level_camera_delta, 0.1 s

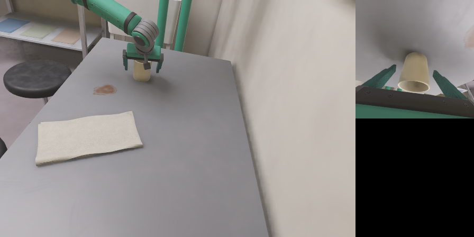R -75 541 957, -6 82 57, -99 0 -10, 128. Camera 583, 10 64 76, 99 -16 0

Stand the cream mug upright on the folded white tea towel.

R500500500500500500460
